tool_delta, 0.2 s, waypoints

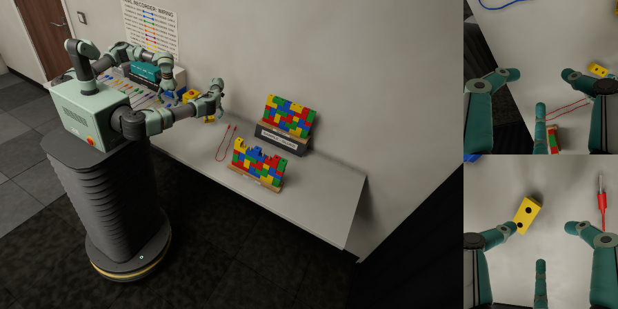R -30 988 1394, -7 99 13, 43 15 -89, 79, tips 0 -47 147, 41 24 147, -41 24 147. L -269 840 1296, 3 100 6, 23 -7 97, 69, tips 0 42 147, 37 -21 147, -37 -21 147. Base. Camera 1069, 7 69 72, 100 -10 0

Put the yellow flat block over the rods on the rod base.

R500471522502501504501t500500500i500500500m499500500 L589541509500500503501t500500500i501499500m499499500 B500501500
